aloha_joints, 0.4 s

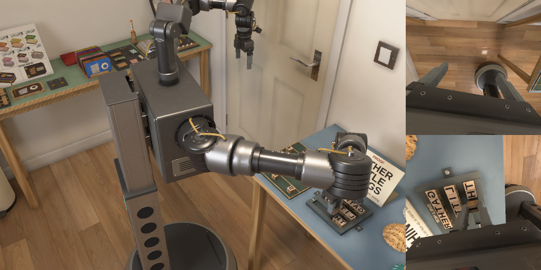R joints 103 49 -120 106 -69 2 44, 489 -374 55, 0 -1 -100, -98 -19 0, 23. L joints 124 48 -121 93 -84 22 130, 524 426 225, 0 0 -100, 0 -100 0, 110. Torso joints 679. Base. Camera -189 -1001 1070, 25 73 -63, 93 -36 -4
[2.163, 0.840, -2.120, 1.629, -1.464, 0.376, 2.273, 1.00, 1.795, 0.856, -2.090, 1.853, -1.202, 0.041, 0.771, 0.21, 0.679, 0.000, 0.000, 0.000]

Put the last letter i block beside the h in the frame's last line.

[2.168, 0.839, -2.119, 1.627, -1.469, 0.381, 2.270, 1.00, 1.772, 0.845, -2.124, 1.839, -1.154, 0.020, 0.765, 0.00, 0.676, 0.000, 0.000, 0.000]
